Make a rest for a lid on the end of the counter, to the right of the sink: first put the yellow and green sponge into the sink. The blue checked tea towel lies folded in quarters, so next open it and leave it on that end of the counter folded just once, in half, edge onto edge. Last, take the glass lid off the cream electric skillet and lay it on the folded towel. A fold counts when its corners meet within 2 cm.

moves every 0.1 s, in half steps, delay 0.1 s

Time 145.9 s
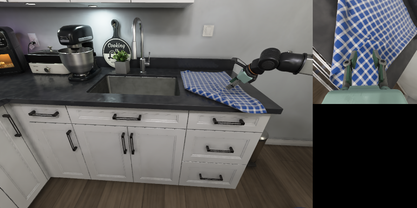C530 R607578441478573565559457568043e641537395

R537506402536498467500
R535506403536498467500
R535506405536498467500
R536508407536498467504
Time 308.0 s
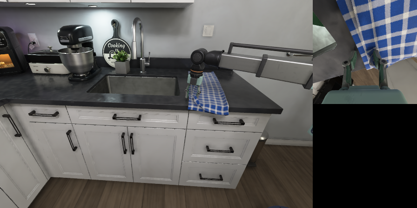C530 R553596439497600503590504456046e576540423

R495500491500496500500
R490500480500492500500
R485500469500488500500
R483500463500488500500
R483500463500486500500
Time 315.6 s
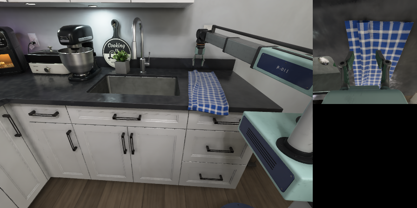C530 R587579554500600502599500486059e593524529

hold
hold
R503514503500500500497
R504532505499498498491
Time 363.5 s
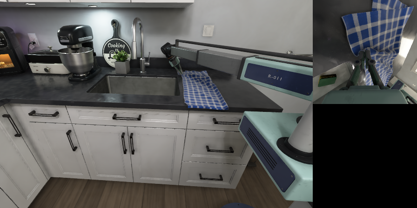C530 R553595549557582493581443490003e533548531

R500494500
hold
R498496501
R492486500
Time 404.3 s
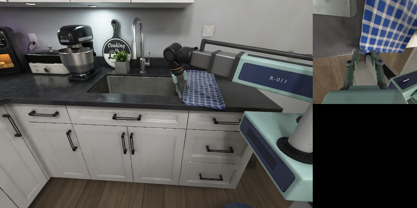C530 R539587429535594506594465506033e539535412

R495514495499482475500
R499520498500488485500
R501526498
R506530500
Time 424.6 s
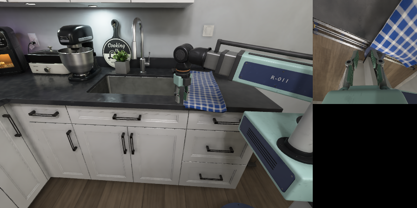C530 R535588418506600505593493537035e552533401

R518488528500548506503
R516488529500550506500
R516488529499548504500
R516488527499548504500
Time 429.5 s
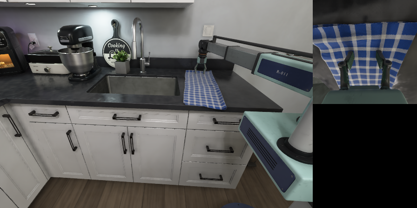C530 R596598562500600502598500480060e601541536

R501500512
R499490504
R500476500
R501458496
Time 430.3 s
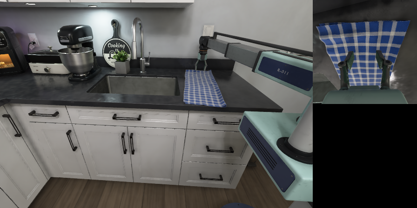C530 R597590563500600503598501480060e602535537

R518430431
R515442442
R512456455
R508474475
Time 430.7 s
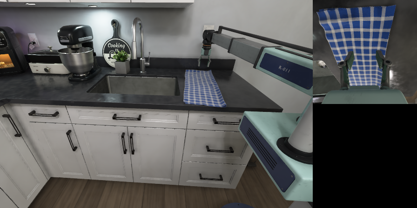C530 R600579553500600503598501480060e604525527

hold
hold
R500500500
hold
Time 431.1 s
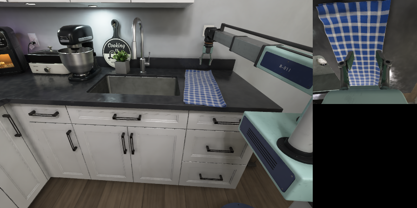C530 R600576550500600503598501480060e605522524

hold
R491496484
R481490464
R466478433
R453470407
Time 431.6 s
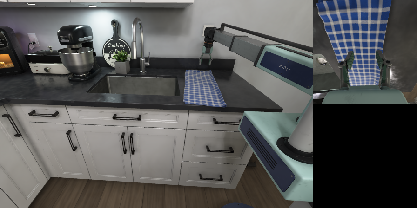C530 R599575546500600502598501480060e604521522

R444464389
R439462378
R438460374
R435460373
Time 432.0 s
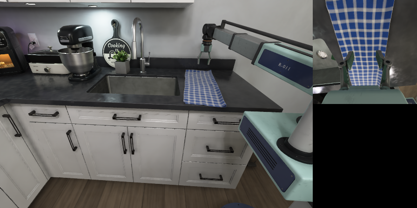C530 R590569529500600503598500480060e597517506

R432460376
R425460380
R413462391504496501500
R404462404513494501503
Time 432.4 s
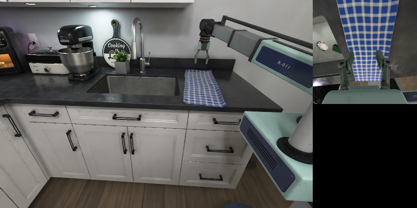C530 R578563509500600503598500480060e588512487

R390462421523488500500
R382464436534484501505
R371466449542482501500
R364468459544480502500
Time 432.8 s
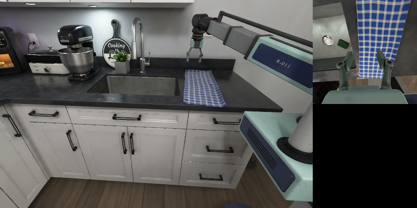C530 R561556496500599516599502487065e574507468

R359468465546480502500
R358466469544480502504
R358466469546480502500
R358466469546480502500
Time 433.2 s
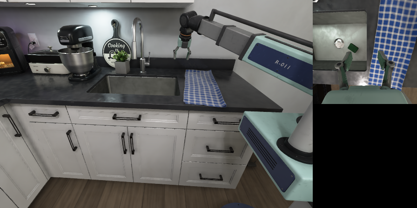C530 R538551491497591540600504499069e557506451

R358466467546480502500
R358466467544480500505
R362466468544480500500
R369468470542480501500
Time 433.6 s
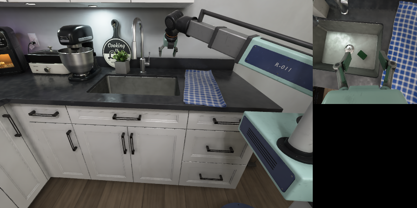C530 R515546486491579561599503511074e540507436

R391474475536484502500
R418480482525488501500
R453488488515492502500
hold
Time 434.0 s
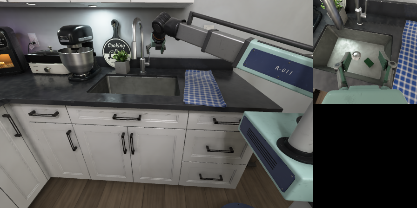C530 R498541482485566574598500519074e527510426

R493498498
hold
R500502500500500500500
R500502500
B500501500
B500505500
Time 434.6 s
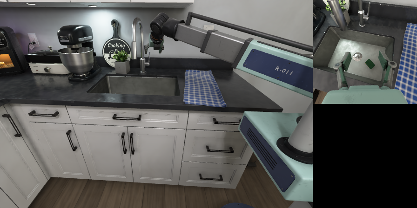C530 R496541481484564575598500521074e525510424

B500511500
B500518500
B500525500
B500532500
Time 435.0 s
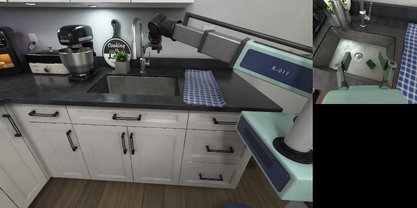C530 R493541481484564575598500521074e521511424

B500537500
B500543499
B500548499
B500553500
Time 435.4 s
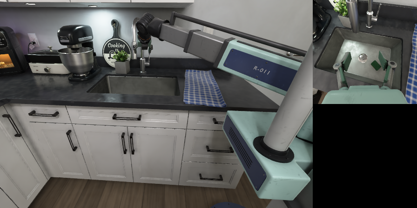C530 R478541482484564575598500521074e507511425

B500557500
B500562500
B500566499
B500569499
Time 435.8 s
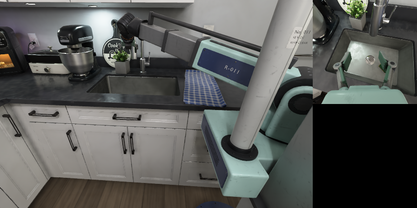C530 R455541484484564575598500521074e484510427

B501572499
B501574500
B500576500
B499577500
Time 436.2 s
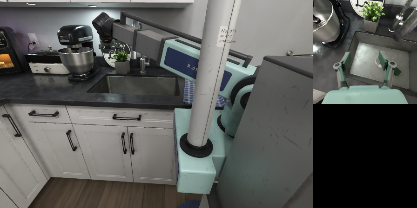C530 R426541486484564575598500520074e455510429

B500578499
B500579499
B500578500
B500577500
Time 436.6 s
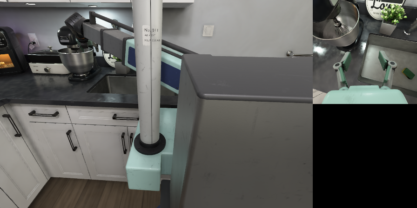C530 R395541488484564575598500520074e423510431

B500575500
B500574499
B500571499
B500568499
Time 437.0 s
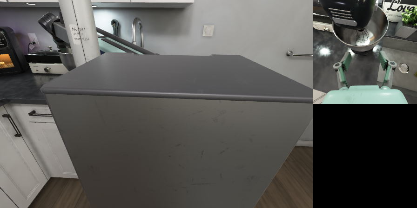C530 R364541490484564575598500520074e392510433

B500565500
B500561500
B500557500
B500551500
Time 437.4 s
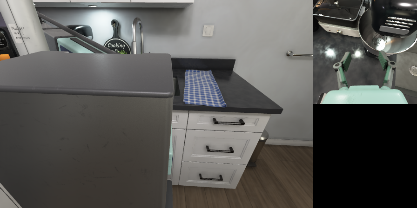C530 R337541492484564575598500520074e365510435

B499546500
B499541500
B500536499
B501529499
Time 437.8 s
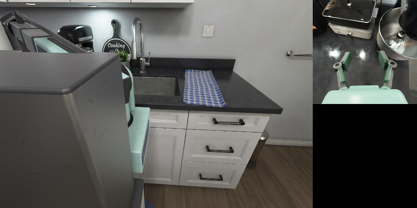C530 R317541493484564575598500520074e346511436

B500523500
B499517500
B500511500
hold
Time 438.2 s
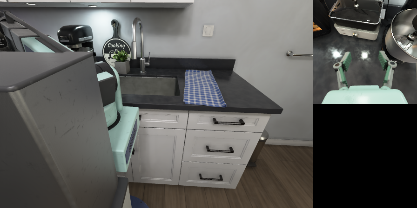C530 R307541494485564575598500520074e336511436

hold
hold
hold
hold
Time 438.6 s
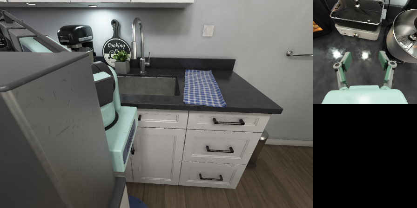C530 R306541494485564575598500520074e335511437

hold
R494500516
R488500537
R478500569
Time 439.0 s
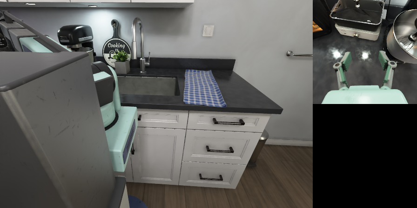C530 R306541495484564575598500520074e335511437

R471500596
R465500618
R460500630
R456500633
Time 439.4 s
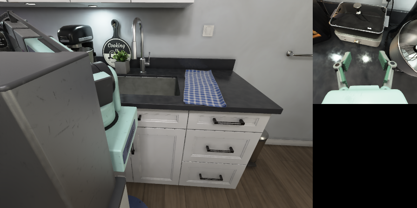C530 R301541510485564575598500520074e330510449

R457500635
R457500635
R459500634
R460500630
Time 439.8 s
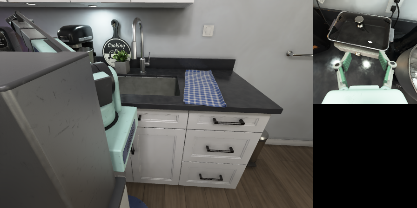C530 R294541532485564575598500520074e322510470

R461500621
R468500600500498500500
R476500575
R485500544
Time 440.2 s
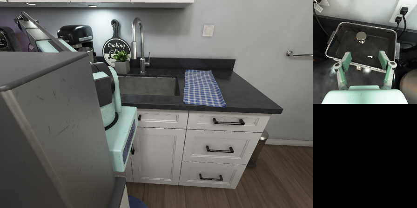C530 R288541551484564575598500520074e315509489

hold
hold
hold
hold
R495504512
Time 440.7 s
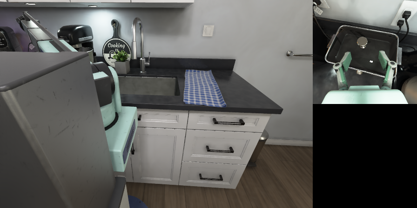C530 R287541555484564575598500521074e313509494

R488510524500500500496
R481520545
R475528557500500500490
R476532561
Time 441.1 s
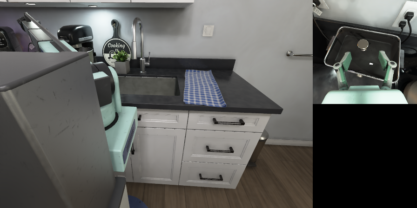C530 R285543559484564575598500521070e312510497

R478534556500500500496
R484532546
R488528537
R494518524
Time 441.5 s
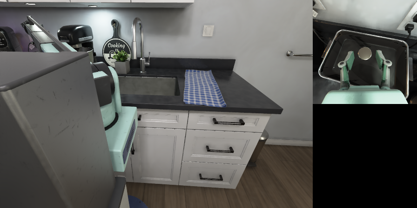C530 R282548568484564575598500521060e308515506

R497510513
hold
R500502500500500500460
R500502500500500500460
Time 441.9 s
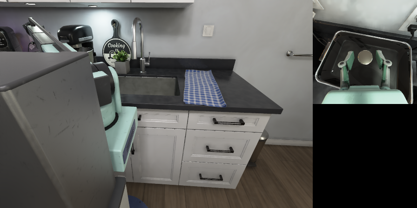C530 R281550570484564575598500521060e307517509

R500500500500500500460
R500500500500500500460
R500500500500500500490
R500500500500500500490
R500500500500500500490
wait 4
R500480500
R500462494
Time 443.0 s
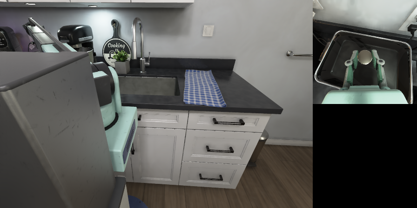C530 R281550570484564575598500521036e307517509

R498442471
R497434438
R495446400
R493468373
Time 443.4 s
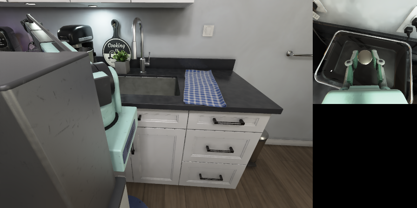C530 R281544567484565575598500521036e307511506

R495486356
R493492350
R493494350
R493494348
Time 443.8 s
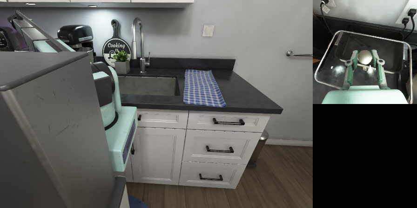C530 R280540546484564575598500520036e307508486

R493496350
R493496350
R493496348
R493496350
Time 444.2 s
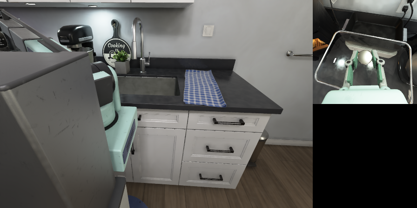C530 R279539521484564575598500520036e307508464

R493496350
R493496350
R494496352
R494496360
